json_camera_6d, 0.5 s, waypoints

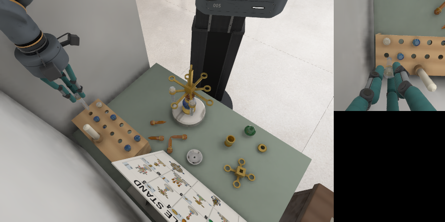R -297 -54 610, 7 50 86, 100 -8 -3, 21. Base. Camera 706, -7 -50 -86
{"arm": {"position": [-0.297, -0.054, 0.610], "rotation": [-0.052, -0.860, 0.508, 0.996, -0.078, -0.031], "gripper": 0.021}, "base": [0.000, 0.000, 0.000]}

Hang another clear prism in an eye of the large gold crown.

{"arm": {"position": [-0.250, -0.084, 0.539], "rotation": [-0.036, -0.865, 0.501, 0.997, -0.064, -0.041], "gripper": 0.016}, "base": [0.000, 0.000, 0.000]}
